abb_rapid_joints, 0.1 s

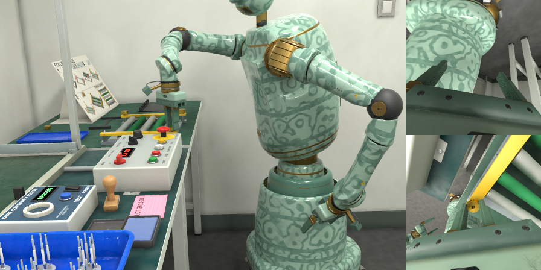R joints 120 -4 -107 84 131 -88 76, 488 83 821, 0 0 -100, 56 -83 0, 26. L joints -49 43 -19 96 141 -21 30, 28 258 485, 23 -59 -78, 93 37 -1, 110. Torso joints 166. Base. Camera 546 1545 1165, -11 -96 -25, -99 12 -4
T_ROB_R: MoveAbsJ [120.0,-4.2,-107.1,83.9,130.7,-88.1,75.6], vmax, fine, tool0;
T_ROB_R: g_MoveTo 25.7;
T_ROB_L: MoveAbsJ [-48.6,43.4,-18.6,96.2,141.1,-21.3,30.3], vmax, fine, tool0;
T_ROB_L: g_MoveTo 110.0;
Set_torso [166.5];
Set_base [0.0,0.0,0.0];

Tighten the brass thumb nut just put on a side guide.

T_ROB_R: MoveAbsJ [122.0,-4.7,-109.2,84.2,132.1,-85.5,86.2], vmax, fine, tool0;
T_ROB_R: g_MoveTo 15.1;
Set_base [-0.1,0.0,0.0];
